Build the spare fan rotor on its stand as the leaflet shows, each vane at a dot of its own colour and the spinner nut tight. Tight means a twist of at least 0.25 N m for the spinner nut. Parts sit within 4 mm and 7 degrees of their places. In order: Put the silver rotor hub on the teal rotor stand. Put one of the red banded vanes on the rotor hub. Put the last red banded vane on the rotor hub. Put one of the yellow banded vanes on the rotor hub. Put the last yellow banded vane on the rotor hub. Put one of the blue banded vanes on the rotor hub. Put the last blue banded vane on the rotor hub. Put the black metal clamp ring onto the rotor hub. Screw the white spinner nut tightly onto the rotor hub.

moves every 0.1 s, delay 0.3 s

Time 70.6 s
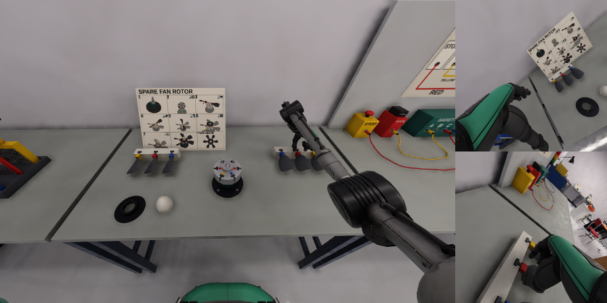C543 R582617376500600500600500503020t515522625i515571626m506544574r490540566l479539560e571574291 L377544303500600500501500400096t515512623i521394624m504394625r487393622l472396602e381566237 E500539

R500502500
R500504500
R500505500
R500505499
R500506499
R500506499500501500500
R500506499
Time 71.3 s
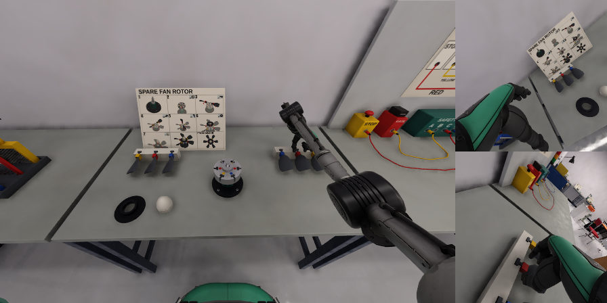C543 R582618376500600500600500503020t515522625i515571626m506544574r490540566l479539560e571574291 L377544303500600500501500400096t515512623i521394624m504394625r487393622l472396602e380566237 E500539

R500505499
R500505500
R500505500
R499505500499500499500
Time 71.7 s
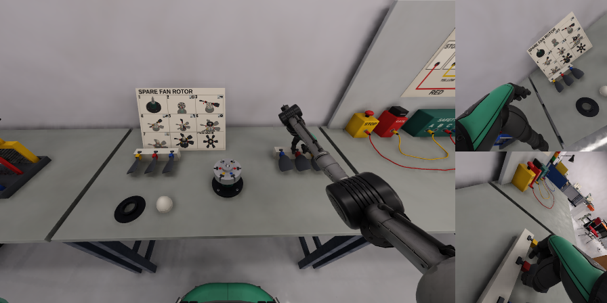C543 R583621376500600500600500502020t515522625i515571626m506544574r490540566l479539560e570574290 L377544303500600500501500400096t515512623i521394624m504394625r487393622l472396602e380566237 E500539

R499504499
R500501500500500500500
hold
hold
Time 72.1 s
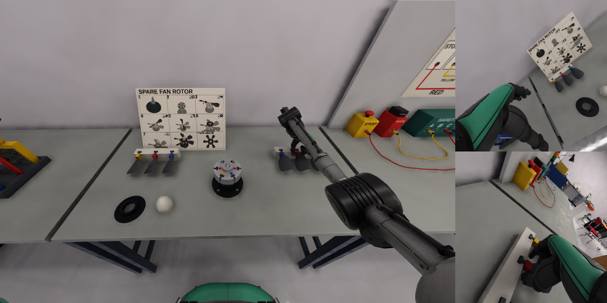C543 R582624376500600500600500502020t515522625i515571626m506544574r490540566l479539560e570574290 L377544303500600500501500400096t515512623i521394624m504394625r487393622l472396602e380566237 E500539

Rt500502500i499499500
Rt500506500i499495500
hold
Rt500505500i500494500
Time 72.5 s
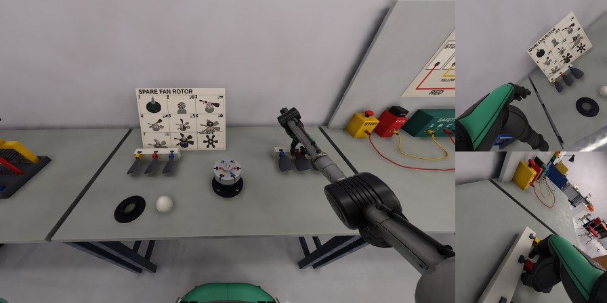C543 R582624376500600500600500502020t515522625i515571626m506544574r490540566l479539560e569574290 L377544303500600500501500400096t515512623i521394624m504394625r487393622l472396602e380566237 E500539

Rt500505500i501494500
Rt500504500i501494500
Rt500504500i501494500
Rt500505500i500494500
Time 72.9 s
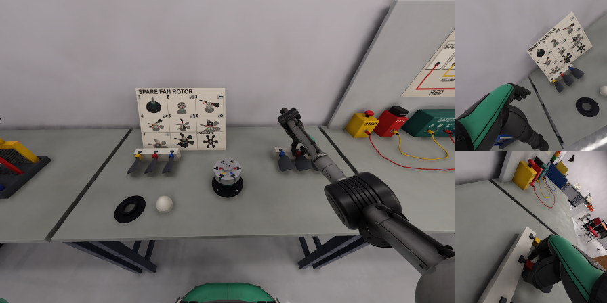C543 R582624376500600500600500502011t515529625i515566626m506544574r490540566l479539560e570574290 L377544303500600500501500400096t515512623i521394624m504394625r487393622l472396602e381566237 E500539

Rt500501500i500494500
Rt500510497i501490496m500500499r500500499l500500499
Rt502522491i504478490m500500497r500500497l500500497
Rt504534484i507468482
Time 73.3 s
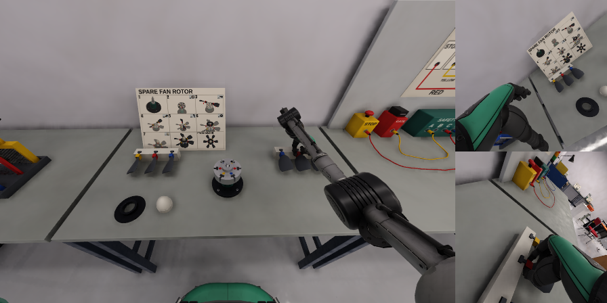C543 R582624376500600500600500502005t515532625i516561626m506544574r490540566l479539560e570574290 L377544303500600500501500400096t515512623i521394624m504394625r487393622l472396602e381566237 E500539

Rt504534484m500500497r500500497l501500497
Rt504534484i507467482m500500497r500500497l501501498
Rm500500497l501501498
Rm500500497r500500497l500500498
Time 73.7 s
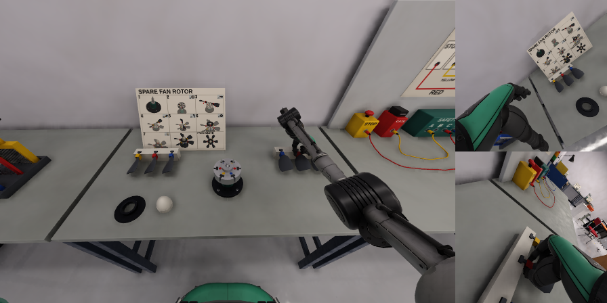C543 R582624376500600500600500502002t515534624i516558625m506544572r490540563l479540557e569574290 L377544303500600500501500400096t515512623i521394624m504394625r487393622l472396602e380566237 E500539

Rm500500497l500500498
Rm500500497r500501497l500500498
R500499500
R500497500m500500497r500501498l500501498
R500495500
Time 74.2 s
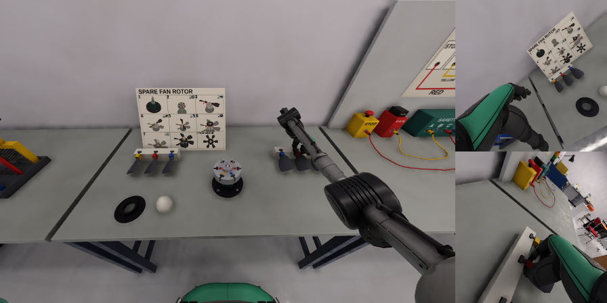C543 R582624376500600500600500502002t515534624i516558625m506544567r490540560l479540554e569574290 L377544303500600500501500400096t515512623i521394624m504394625r487393622l472396602e380566237 E500539

R500494500
R500494500m500501498r500501499l500501499
R500493500
R500493500
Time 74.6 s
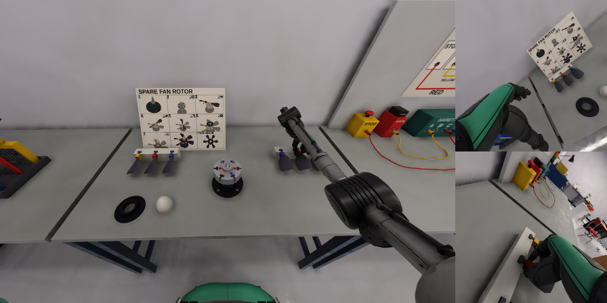C543 R582623376500600500600500502002t515534624i516558625m506544564r490541557l478541552e570574290 L377544303500600500501500400096t515512623i521394624m504394625r487393622l472396602e380566237 E500539

R500493500r499501499
R500494500
R500493500
R500493500
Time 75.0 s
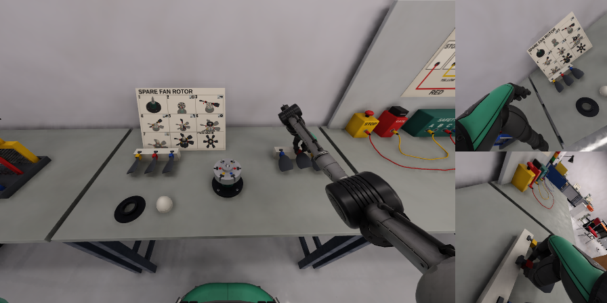C543 R582620376500600500600500502003t515534624i516558625m506545563r490542556l478542551e570574291 L377544303500600500501500400096t515512623i521394624m504394625r487393622l472396602e380566237 E500539

R500494500
R500494500
R500495500
R500496500
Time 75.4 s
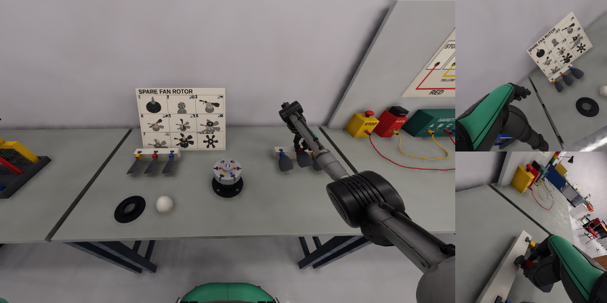C543 R582618376500600500600500502003t515534624i516558625m506545563r490542556l478542551e570574291 L377544303500600500501500400096t515512623i521394624m504394625r487393622l472396602e381566237 E500539

hold
hold
hold
R495496497500497500500
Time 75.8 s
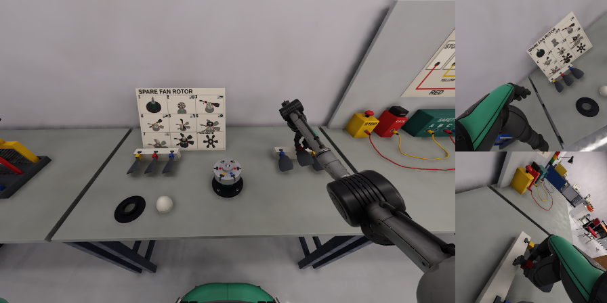C543 R582616376500600500600500503003t515534624i516558625m506545563r489542556l478542551e571573291 L377544303500600500501500400096t515512623i521394624m504394625r487393622l472396602e380566237 E500539

R489493494500492500500
R482490490500487500500
R476489487499484500500
R473487486499483500500
R473487486499482499500e511510489
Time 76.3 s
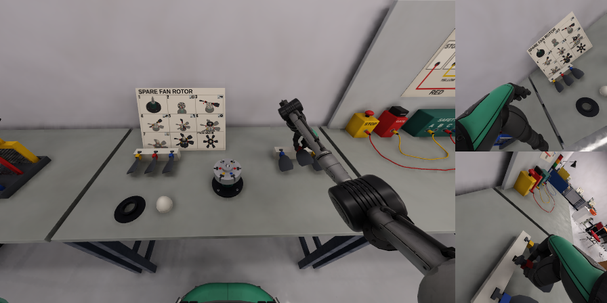C543 R580614375500600500600500508003t515534624i516558625m506545563r489542556l478542551e572575289 L377544303500600500501500400096t515512623i521394624m504394625r487393622l472396602e380566236 E500539

R473487486500482499500
R474488486499482500500
R474489487499482501500
R474490487499482500500
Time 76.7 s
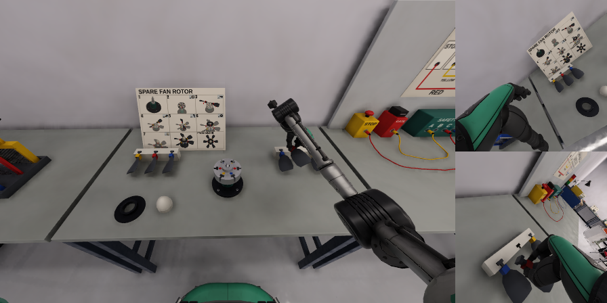C543 R570609369501600500595499531003t515534624i516558625m506545563r489542556l478542551e576581284 L377544303500600500501500400096t515512623i521394624m504394625r487393622l472396602e381566237 E500539

R473492486499483500500
R474493486499483500500
R474495487500482500500
R474496487500482500500
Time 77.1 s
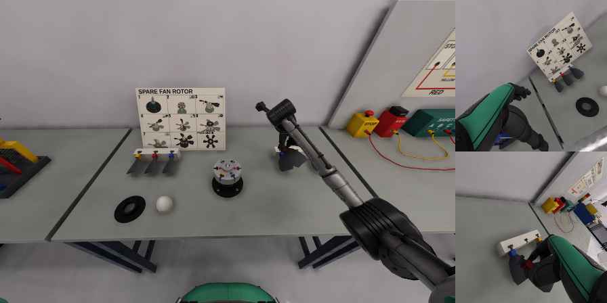C543 R559605363502600500584499555003t515534624i516558625m506545563r489542556l478542551e578584281 L377544303500600500501500400096t515512623i521394624m504394625r487393622l472396602e380566237 E500539

R473498487499482500500
R473499487499482500500
R473500487499482500500
R474500487500483500500e504502496
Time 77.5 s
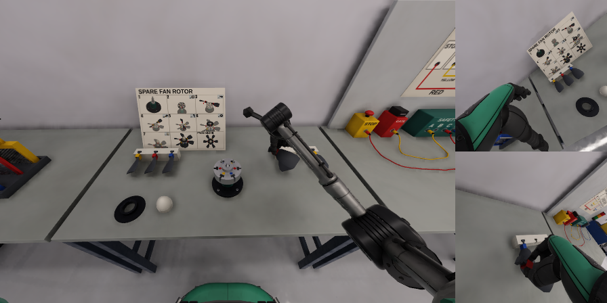C543 R547602357503600500565498576003t515534624i516558625m506545563r489542556l478542551e580587278 L377544303500600500501500400096t515512623i521394624m504394625r487393622l472396602e380566237 E500539

R474500487500483500500
R474500487499482500500
R474500486499482500500
R474500486500482500500
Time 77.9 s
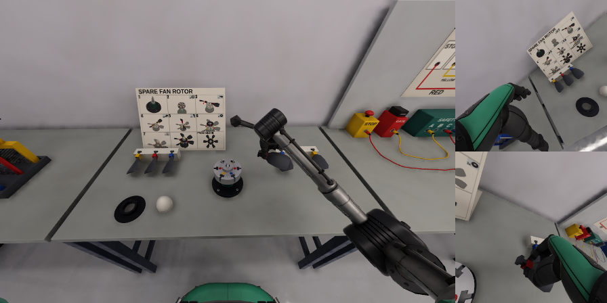C543 R536603352504600500544498590003t515534624i516558625m506545563r489542556l478542551e580588276 L377544303500600500501500400096t515512623i521394624m504394625r487393622l472396602e381566237 E500539

R474500486500482500500
R475500487499483500500
R479500489499486501500
R485500493500490501500
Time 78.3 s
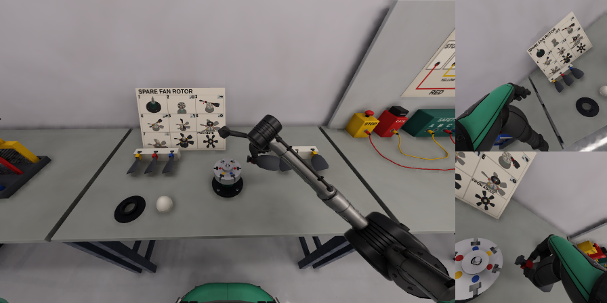C543 R526603346504600500519499598003t515534624i516558625m506545563r489542556l478542551e581589275 L377544303500600500501500400096t515512623i521394624m504394625r487393622l472396602e380566237 E500539

R492499496500494500500
hold
hold
hold
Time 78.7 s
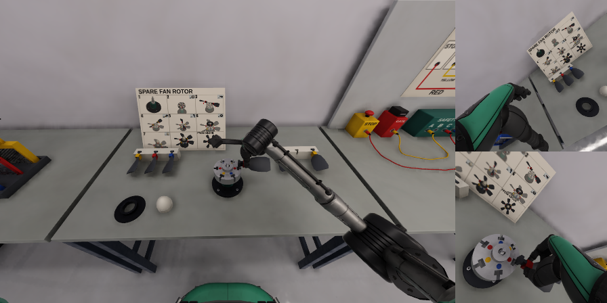C543 R518603342504600501501499600003t515534624i516558625m506545563r489542556l478542551e580590274 L377544303500600500501500400096t515512623i521394624m504394625r487393622l472396602e381566237 E500539

hold
R500501500
R500503500
R499505500500501500500
R500506500
R500506500
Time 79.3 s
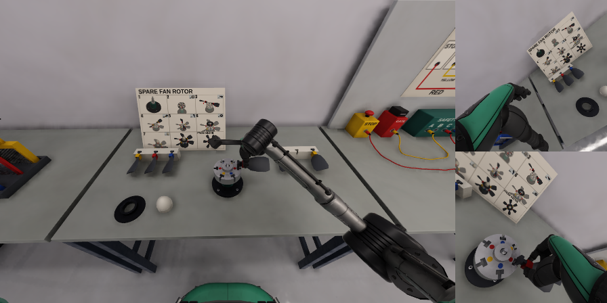C543 R517603342504600500500500600003t515534624i516558625m506545563r489542556l478542551e580590274 L377544303500600500501500400096t515512623i521394624m504394625r487393622l472396602e380566237 E500539

R500504500
R500502500
hold
hold
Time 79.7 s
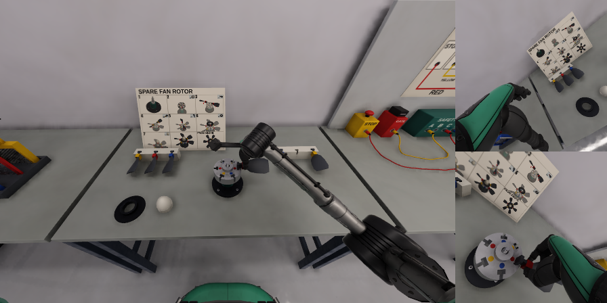C543 R517605342504600500501500600003t515534624i516558625m506545563r489542556l478542551e580591273 L377544303500600500501500400096t515512623i521394624m504394625r487393622l472396602e380566237 E500539

hold
hold
R500500500500501499500
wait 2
R500501500
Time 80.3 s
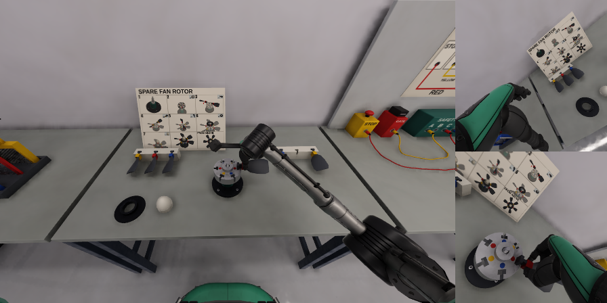C543 R517606342504600500501500600003t515534624i516558625m506545563r489542556l478542551e580591273 L377544303500600500501500400096t515512623i521394624m504394625r487393622l472396602e380566237 E500539

hold
R500501499
R500501499
Rt506534484r500501500
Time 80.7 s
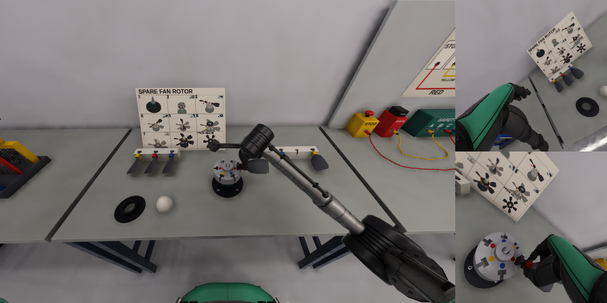C543 R517606342505600500502500600003t515534624i516558625m506545563r489542556l478542551e580591273 L377544303500600500501500400096t515512623i521394624m504394625r487393622l472396602e380566237 E500539

R500501500
R500502500
R500502500
R500500500
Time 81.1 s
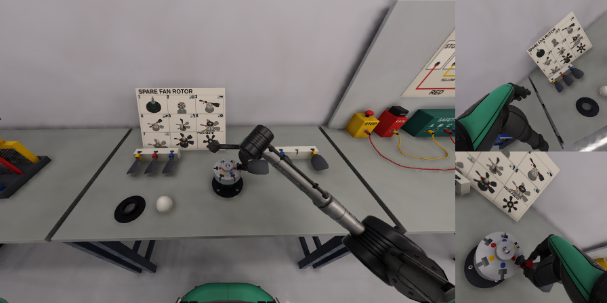C543 R517607342505600500502500600003t515534624i516558625m506545563r490543556l478542551e580591273 L377544303500600500501500400096t515512623i521394624m504394625r487393622l472396602e380566237 E500539

hold
hold
hold
hold
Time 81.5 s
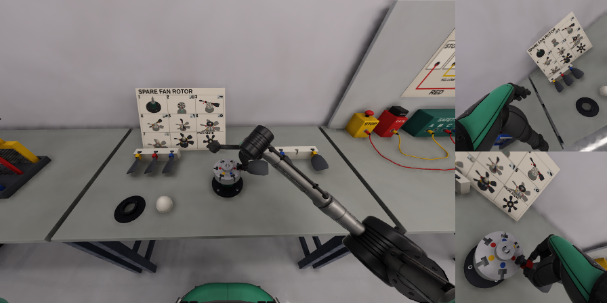C543 R517607342505600500502500600003t515534624i516558625m506545563r490543556l478542551e580591273 L377544303500600500501500400096t515512623i521394624m504394625r487393622l472396602e380566237 E500539

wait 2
R499499500500500499500
hold
R499500500500499499500
R500500500500499499500
R499500500500499498500
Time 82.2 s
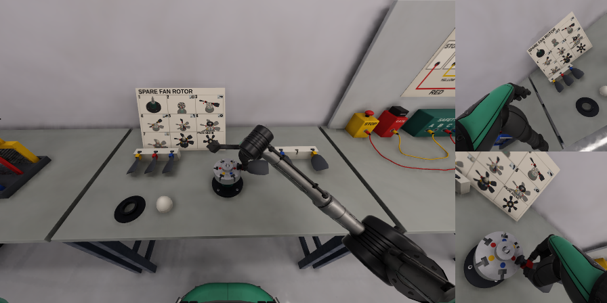C543 R517607342506600500502500600003t515534624i516558625m506545563r490543556l478542551e579591273 L377544303500600500501500400096t515512623i521394624m504394625r487393622l472396602e380566237 E500539

hold
R499500500500499499500
hold
hold
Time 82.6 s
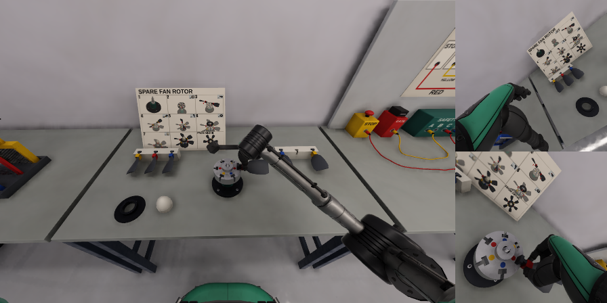C543 R517607342508600501501499600003t515534624i516558625m506545563r490543556l478542551e579591274 L377544303500600500501500400096t515512623i521394624m504394625r487393622l472396602e380566237 E500539

R500501500
R499502500
hold
R500500500
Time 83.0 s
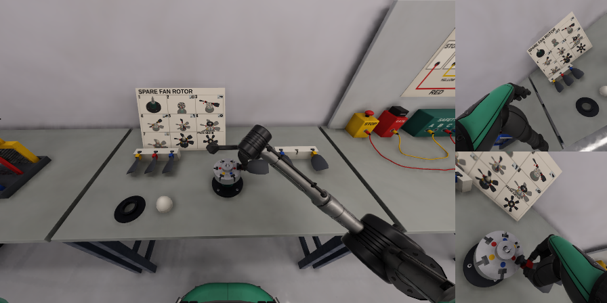C543 R517607342508600501500499600003t515534624i516558625m506545563r490543556l478542551e579590274 L377544303500600500501500400096t515512623i521394624m504394625r487393622l472396602e380566237 E500539

hold
R499500500
hold
hold
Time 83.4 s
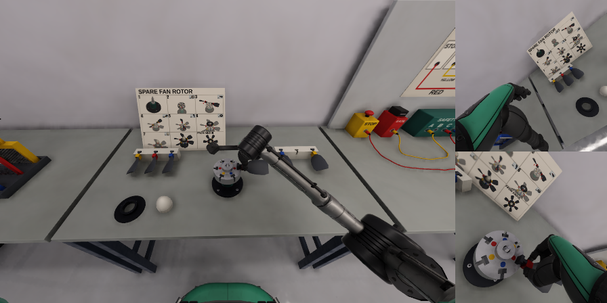C543 R517607342508600501500499600003t516534624i516558625m506545563r490543556l478542551e579590274 L377544303500600500501500400096t515512623i521394624m504394625r487393622l472396602e380566237 E500539

hold
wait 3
R499501500
R500502500
R500502499
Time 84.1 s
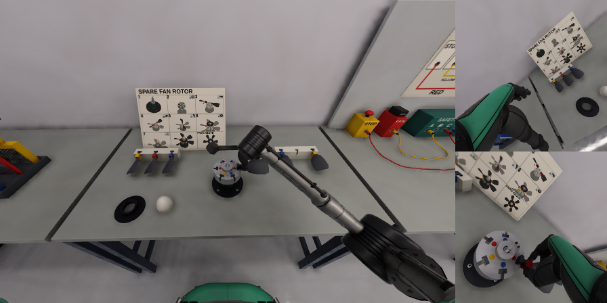C543 R517607342508600501500499600003t515534624i516558625m506545563r490543556l478542551e579590274 L377544303500600500501500400096t515512623i521394624m504394625r487393622l472396602e380566237 E500539

R499502499
R499502500
R499502500
R499502500
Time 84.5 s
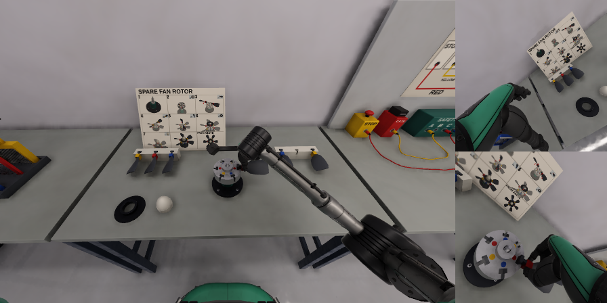C543 R517608342508600501500499600003t515534624i516558625m506545563r490543556l478542551e579591274 L377544303500600500501500400096t515512623i521394624m504394625r487393622l472396602e380566237 E500539

R499502500
R499503500
hold
R499502500
